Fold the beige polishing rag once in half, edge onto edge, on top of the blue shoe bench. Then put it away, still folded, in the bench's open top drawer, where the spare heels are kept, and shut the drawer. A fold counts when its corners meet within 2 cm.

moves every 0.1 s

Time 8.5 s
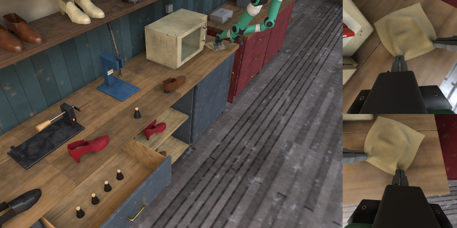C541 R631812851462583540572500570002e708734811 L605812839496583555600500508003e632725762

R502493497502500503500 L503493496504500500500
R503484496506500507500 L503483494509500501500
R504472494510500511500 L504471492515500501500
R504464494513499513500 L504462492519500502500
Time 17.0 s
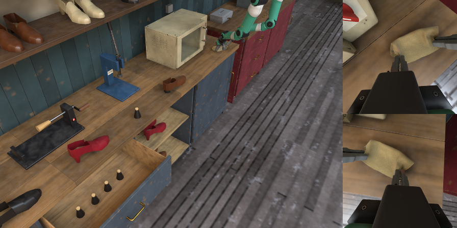C541 R632809853451582528553502585003e712734810 L608809835485582555596498528004e640730752

R514453482507502507500 L516451481509498505500
R519454473507501508500 L521454470510498505500
R520460464506499509500 L522460461509496504500
R512472454504496509500 L514474450506492504500
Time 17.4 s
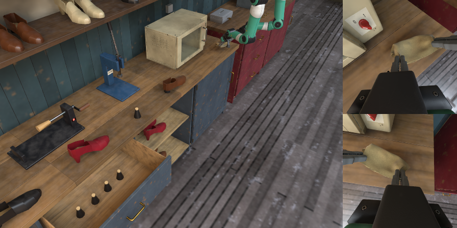C541 R637795846445576535554500584003e726732805 L614794827480576562595500531004e649734734

R502485446502492508500 L503487442503487504500
R491495441501489507500 L494498437500484504500
R486501438500488506500 L490502435499482503500
R484503437499487505500 L488504434499481503500
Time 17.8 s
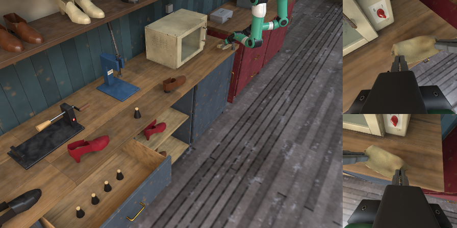C541 R636791828436571531545501589003e733730812 L614791808468574560589503545004e656733716

R484504437499487505500 L487504434499481503500
R485504437499487505500 L488504433499481504500
R485505436499487504500 L488504433498481504500
R485505436499487503500 L488505433497481503500
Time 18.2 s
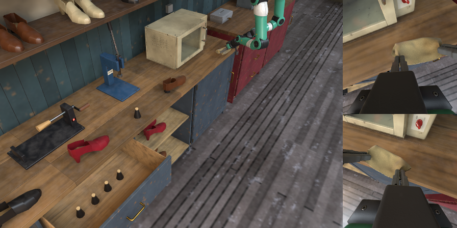C541 R630793808429567522533504594003e726732819 L609793787454573550578506562004e663728704

R484506437498487501500 L488507434495481501500
R484508438497487498500 L488509435492481498500
R484509438496487495500 L488510436490481496500
R484510438496487492500 L488511436488481494500
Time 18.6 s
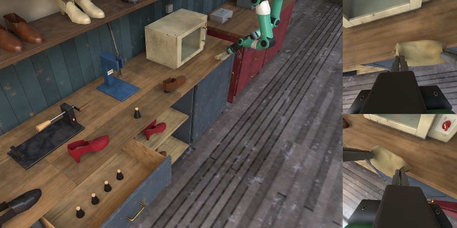C541 R624795788427567511519506598003e716734815 L605795766445576535563511576004e673724700

R484511438496487490500 L488511436488481494500
R484511439496487490500 L488511437488482494500
R485511440496487490500 L489511438488482494500
R487509445496488491500 L490510443489484494500
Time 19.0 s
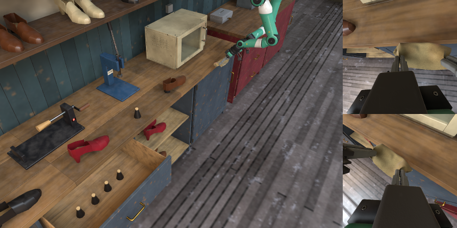C541 R619798769433575498507509599003e705734806 L601799746446583513548518586004e685724714

R489508454496490493500 L492508451491486495500
R493505469497493495500 L494505467494490496500
L497503482
L499501493498498499500
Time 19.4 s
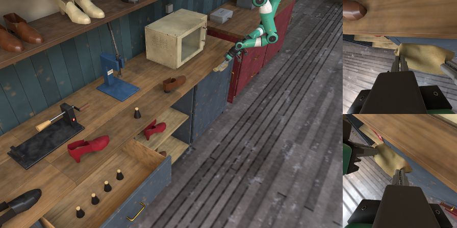C541 R615801757439579490498512599003e697732800 L598801734449586500538523590004e686725725

hold
hold
hold
hold
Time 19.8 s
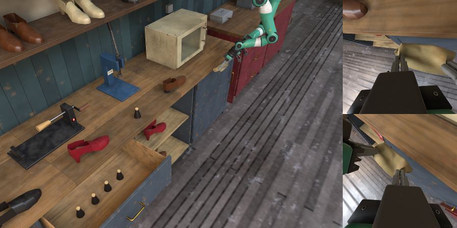C541 R615801756439579489498512599003e697732800 L599801733449586499538524590004e686725725

B500503500
B500508500
R499500499 B500513500
B500517500
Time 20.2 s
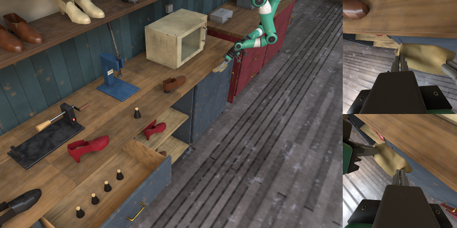C541 R613801754439579489498512599003e696732798 L596801730449586499538524590004e684725722

B500522500
B501526500
B501531500
B501534500
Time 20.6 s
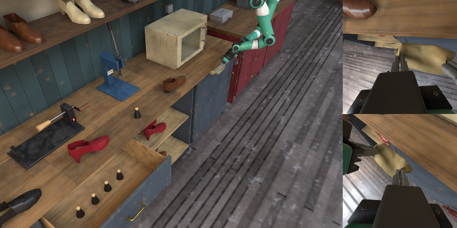C541 R606801745439579489498512599003e689732790 L590801722449586499538524590004e678725714

B500538500
B500542500
B501546500
B501550500
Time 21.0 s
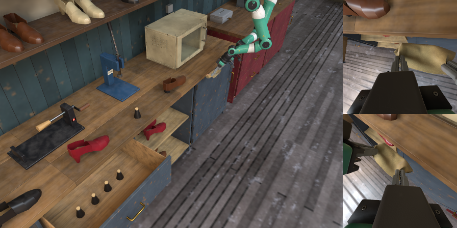C541 R596801731439579489498512599003e679732777 L579801708449586499538524590004e668725701

B501554500
B501557500
B501560500
B501563500
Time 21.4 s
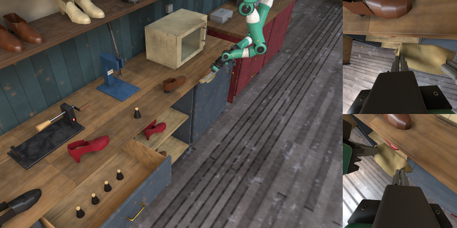C541 R582801713439579489498512599003e665732759 L565801689449586499538524590004e654725683

B501566500
B501568500
B501570499
B501572499
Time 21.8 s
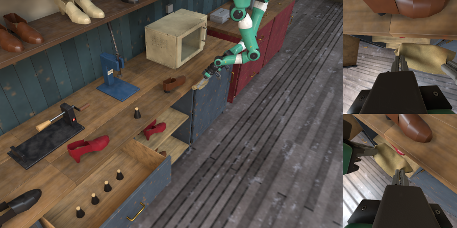C541 R565801691439579489498512599003e649732737 L548801667449586499538524590004e637725661

B501575500
B501577500
B502578500
B502579500
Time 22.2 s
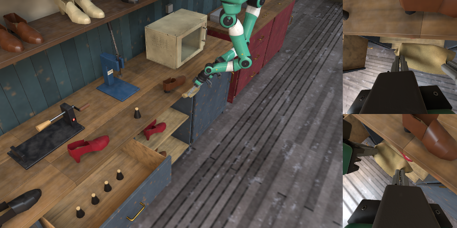C541 R546801666439579489498512599003e630732712 L529801643449586499538524590004e618725637

B501580500
B501581500
B501581500
B502581500
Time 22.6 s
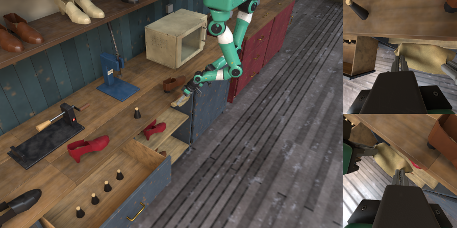C541 R525801640439579489498512599003e610732687 L509801617449586499538524590004e598725611

B501581500
B501582500
B501581500
B502580500
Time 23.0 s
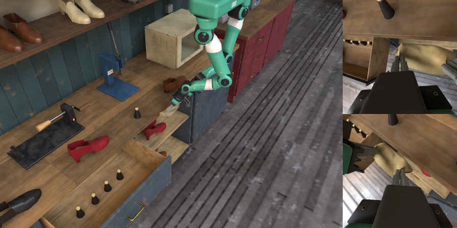C541 R505801614439579489498512599003e590732660 L488801590449586499538524590004e578725585

B502579500
B501578499
B501576499
B501574500
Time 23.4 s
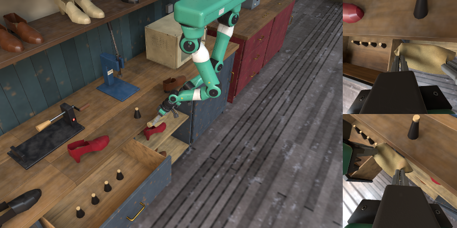C541 R486801589439579489498512599003e570732635 L469801566449586499538524589004e559725560

B501572500
B501571500
B501568500
B501566500
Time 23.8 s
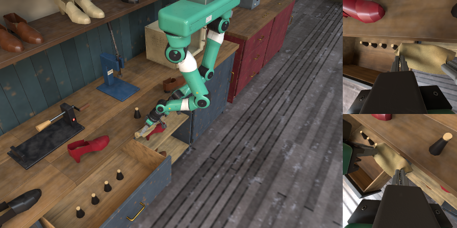C541 R469801566439579489498512599003e553732612 L452801543449586499538524589004e541725537

B501562500
B501559500
B500556500
B500553500
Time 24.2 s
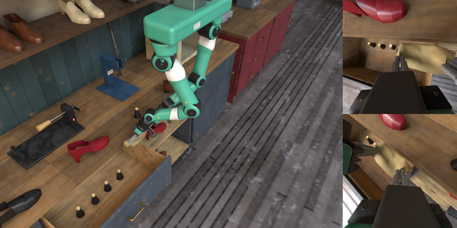C541 R456801550439579489498512599003e538732593 L439801527449586499538524590004e526725518

B499550500
B500546500
B500542500
B500538500
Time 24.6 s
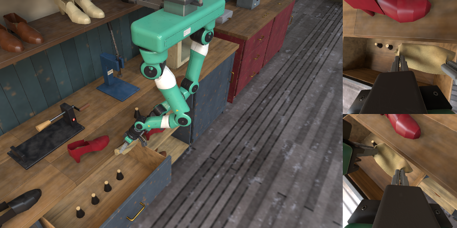C541 R443801533439579489498512599003e527732578 L426801510449586499538524589004e515725502

B500534500
B500529500
B500525500
B500521500
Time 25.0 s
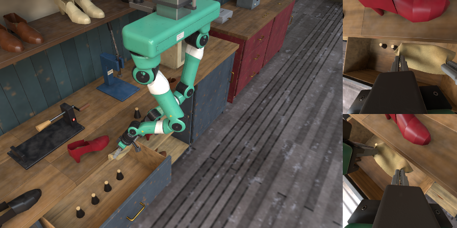C541 R437801524439579489498512599003e519732568 L420801500449586499538524590004e507725493

B500517500
B500512500
B500508500
hold
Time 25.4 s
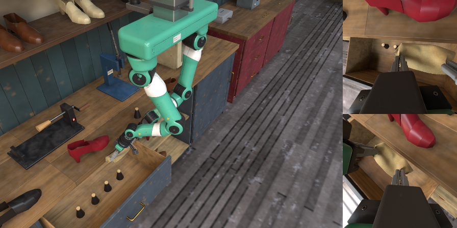C541 R434801520439579489498512599003e516732563 L417801497449586499538524590004e504725488

hold
hold
hold
hold
hold
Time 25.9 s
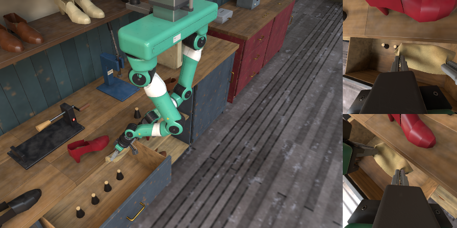C541 R434801520439579489498512599003e516732563 L417801497449586499538524590004e504725488

hold
R500503500 L500503500
R500507500e500507500 L500507500e500507500
R500513500e500514500 L500513500e500514500
R500520500e501522500 L500520500e501522500
